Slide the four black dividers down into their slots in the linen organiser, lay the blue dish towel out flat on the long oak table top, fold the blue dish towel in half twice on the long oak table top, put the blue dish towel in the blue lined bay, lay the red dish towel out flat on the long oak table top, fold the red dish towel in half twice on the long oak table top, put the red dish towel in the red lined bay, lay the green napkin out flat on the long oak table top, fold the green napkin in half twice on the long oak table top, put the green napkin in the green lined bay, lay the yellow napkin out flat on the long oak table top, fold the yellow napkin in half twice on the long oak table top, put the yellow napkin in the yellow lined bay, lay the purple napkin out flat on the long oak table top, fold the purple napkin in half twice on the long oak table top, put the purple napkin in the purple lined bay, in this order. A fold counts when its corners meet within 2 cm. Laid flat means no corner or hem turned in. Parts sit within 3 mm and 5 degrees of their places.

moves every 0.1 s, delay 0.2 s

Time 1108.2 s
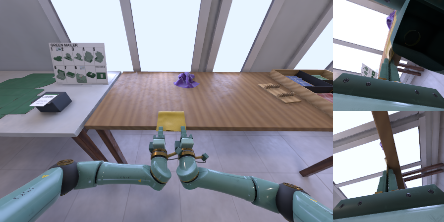C542 R522611341500503600495600497003e591600264 L495611340500503600505600497003e424593279 E500542

hold
R500498499 L500498500
R500496500499500500500 L500496500499500500500
R500493500497500500500 L500493499497500500500
R500491500495500500500 L500491498496500500500
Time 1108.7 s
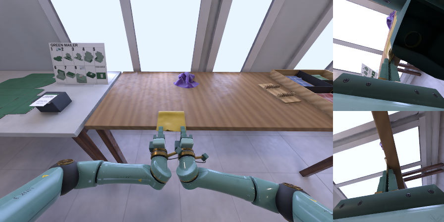C542 R522611341500503600495600497003e591600264 L495610341500504600505600496003e425593279 E500542

R500490500495499500500 L500490499495500500500
R500490500495499500500 L500489500495500500500
R500489500495500500500 L499489500495500500500
R500489499495500500500 L499490499495501500500e497494505
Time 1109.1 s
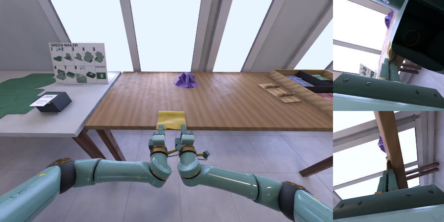C542 R522607341499510599495599490003e592599265 L495607340500510599505599490003e423592279 E500542

R500489499496500500500 L500490499495501500500e497494505
R500490499496500500500 L500490499495500500500e499496503
R500491499496500500500 L500492499
R500495499 L500494499498500500500
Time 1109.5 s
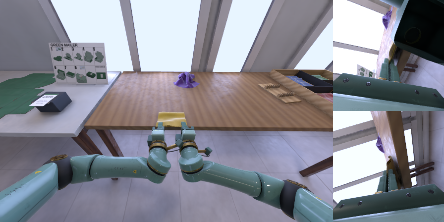C542 R522602341499517599495598483003e592599266 L495602340501518598505598482003e422589281 E500542

R500498500
hold
hold
hold
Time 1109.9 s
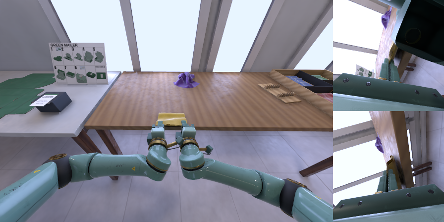C542 R522601341499520598495598480003e592598267 L495600340501521598505598479003e422589281 E500542

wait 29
R500499500499500500500
R499496500498500500500 L499496500498500500500
R498491500496499500500 L499492500496500500500
R498485500493500500500 L498485501493500500500
R498479500491500500500e491496510 L498479501491500500500
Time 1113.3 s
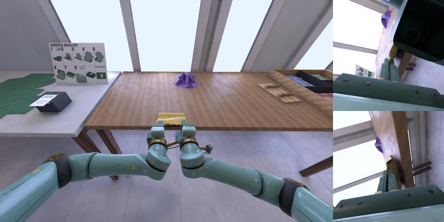C542 R522600341499522598495597478003e591598267 L495599340501522597505597478003e422589281 E500542

R498476502490500500500 L498476503490500500500
R498475504489499500500 L499475505490500500500
R497475505490499500500 L498474506490501500500e504489509
R497475507492500500500 L495474507491501500500e503487510
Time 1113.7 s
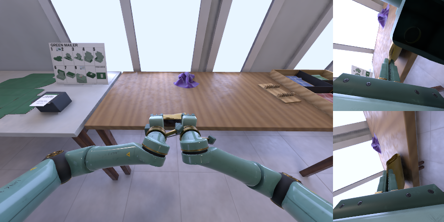C542 R521591342498535594495593465003e588597271 L494590341501535594505593465003e422587283 E500542

R497476509493500499500 L495475510493500500500e504487510
R497475511493500500500 L496476512493500500500
R497475512494500500500 L496475512493500500500
R496476512494500500500 L496476512494500500500
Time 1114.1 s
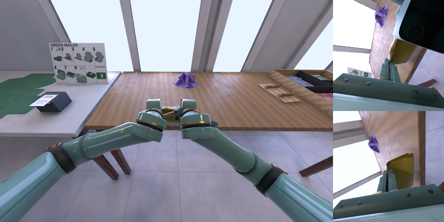C542 R520581346497547588496588453003e580595277 L493580345503547588505588453003e424582287 E500542

R496476514494500500500 L496477514495500500500
R496477515495500500500 L496477516495500500500
R497479517496500500500 L496478516495500500500
R497479519496500500500 L497479517496500500500
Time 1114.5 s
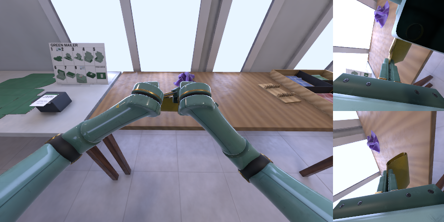C542 R518570352497555583496583445003e570589284 L491570352503555583504583445003e427576292 E500542

R498480518497500500500 L497480518497500500500
R498482517498500500500 L497481517498500500500
R498486513498500500500 L498485513498500500500
R499491508e500488507 L498491508
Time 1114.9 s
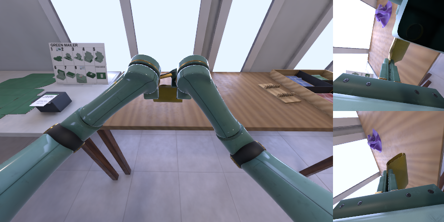C542 R517562360497560580496580440003e563581290 L489561359503560580504580440003e430568295 E500542

R500495503 L499496503
R500498501
L499499500
hold
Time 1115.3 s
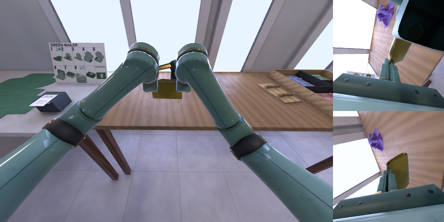C542 R516559363497561579496579439003e562575293 L489558363503561579504579439003e431564297 E500542

hold
L500499499
hold
hold
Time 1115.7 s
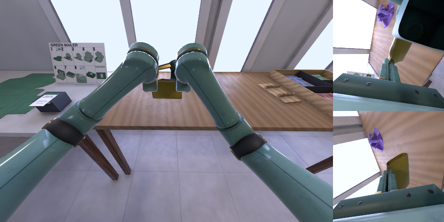C542 R516559363497561579496579439003e562575293 L489558363503561579504579439003e431564297 E500542

hold
hold
B500499500
B500497500
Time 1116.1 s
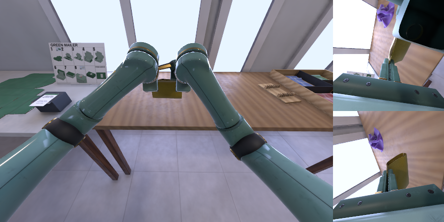C542 R516559363497561579496579439003e562575293 L489558363503561579504579439003e431564297 E500542

B501493500
B502489500
B503485500
B504481500
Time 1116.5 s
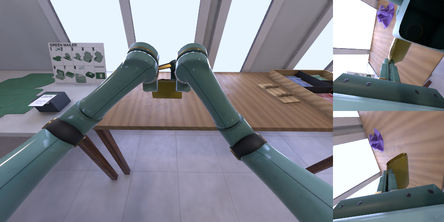C542 R516559363497561579496579439003e562575293 L489558363503561579504579439003e431564297 E500542

B505478500
B506474500
B507471500
B507467500
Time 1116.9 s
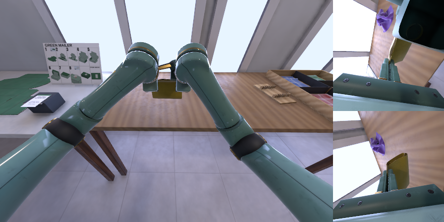C542 R516559363497561579496579439003e561575293 L489558363503561579504579439003e430564297 E500542

B507463500
B508460500
B510458499
B510454500
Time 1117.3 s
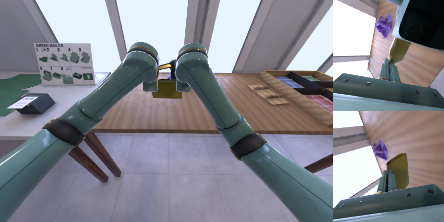C542 R516559363497561579496579439003e560575293 L489558363503561579504579439003e429564297 E500542

B510451500
B511448500
B512446500
B513443500
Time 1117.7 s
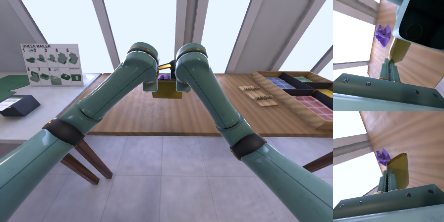C542 R516559363497561579496579439003e559575293 L489558363503561579504579439003e428564297 E500542

B513441499
B513439499
B514436500
B514434500
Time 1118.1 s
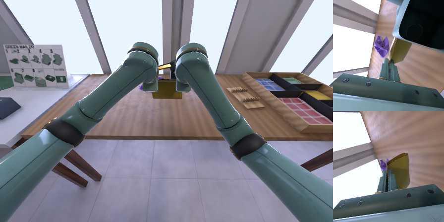C542 R516559363497561579496579439003e559575292 L489558363503561579504579439003e428564296 E500542

B514433500
B515432500
B515430500
B515429500
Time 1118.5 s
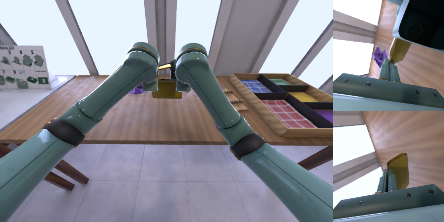C542 R516559363497561579496579439003e558575292 L489558363503561579504579439003e427564296 E500542

B516428500
B516427499
B516426499
B516426500
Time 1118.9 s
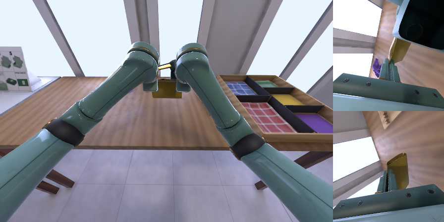C542 R516559363497561579496579439003e558575292 L489558363503561579504579439003e427564296 E500542

B516426500
B516427500
B516427500
B515427500
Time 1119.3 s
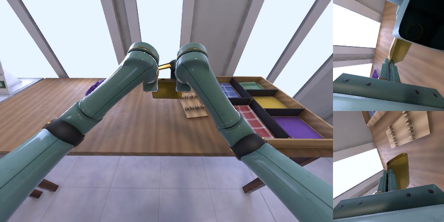C542 R516559363497561579496579439003e558575292 L489558363503561579504579439003e427564296 E500542

B515427500
B515428499
B516429499
B515430500
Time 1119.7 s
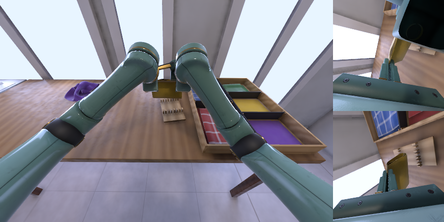C542 R516559363497561579496579439003e558575292 L489558363503561579504579439003e427564296 E500542

B515432500
B514434500
B514435500
B514437500
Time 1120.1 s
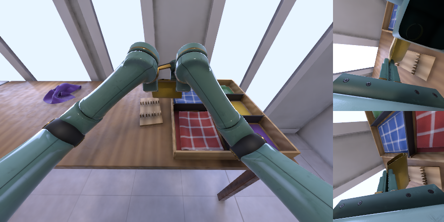C542 R516559363497561579496579439003e558575292 L489558363503561579504579439003e427564296 E500542

B513439499
B512441499
B512444500
B512447500
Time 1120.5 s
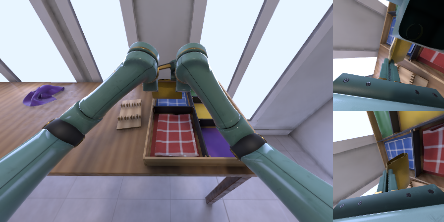C542 R516559363497561579496579439003e559575292 L489558363503561579504579439003e428564296 E500542

B511450500
B510452500
B510455500
B509459500
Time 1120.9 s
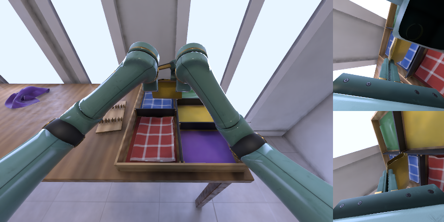C542 R516559363497561579496579439003e559575292 L489558363503561579504579439003e428564296 E500542

B508462500
B508465500
B507468500
B506471500
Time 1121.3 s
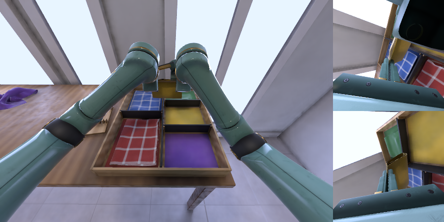C542 R516559363497561579496579439003e560575293 L489558363503561579504579439003e429564297 E500542

B505475500
B504479500
B504483500
B503487500
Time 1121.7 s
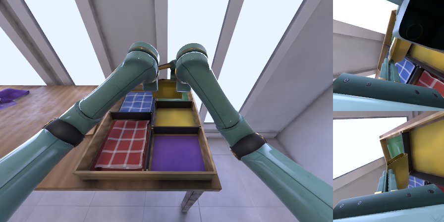C542 R516559363497561579496579439003e561575293 L489558363503561579504579439003e430564297 E500542

B502491499
B501494499
hold
hold
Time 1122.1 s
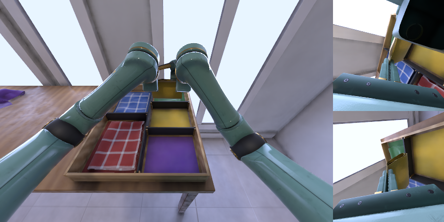C542 R516559363497561579496579439003e562575293 L489558363503561579504579439003e430564297 E500542

hold
hold
R501502501 L501502500
R502506502 L502506502
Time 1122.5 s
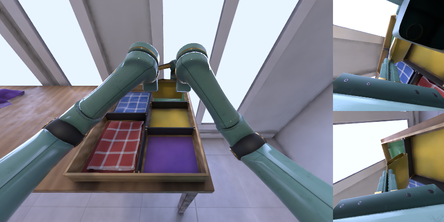C542 R516559363497561579496579439003e562575293 L489558363503561579504579439003e431564297 E500542

R503512504 L503512505
R504517506501500500500 L504516506501500500500
R505520508501499500500 L505519507
R505521508 L504520507
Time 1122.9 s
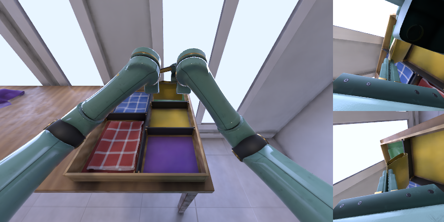C542 R517563365497561579496579439003e564576293 L490562365502561579504579439003e431565297 E500542

R505520508 L504521508
R505520507 L504521508
R504518505501500500500 L504519505501500500500
R503515503 L502516502
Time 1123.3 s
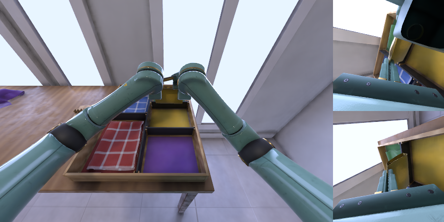C542 R519572369497560580496580440003e569579291 L492571368502561580504579439003e432568296 E500542

R501513500 L501513500
R500512499 L500513499
R500511497 L500511498
R500510495499499500500 L500509496499500500500
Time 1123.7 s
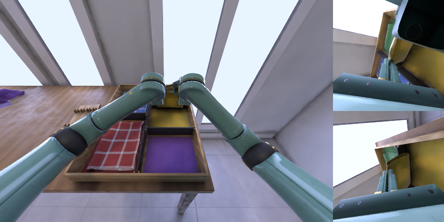C542 R520579370497559580496580441003e572582289 L493578369502560580504580440003e432571294 E500542

R500509492498499500500 L500508493498500500500
R500507490497500500500 L500508490497500500500
R500507489497500500500 L500507488497500500500
R500507488497500500500 L500507488497500500500
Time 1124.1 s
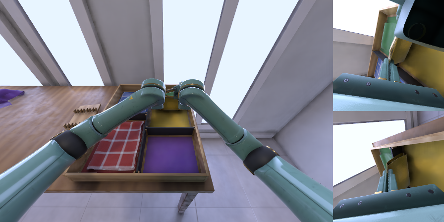C542 R520583368496561579497579439003e573584287 L493582367502561579504579439003e431574293 E500542

R500507487497500500500 L500508487497500500500
R500508487496500500500 L500508487496500500500
R499509487495500500500 L501509487495500500500
R499509487495500500500 L501510487495500500500
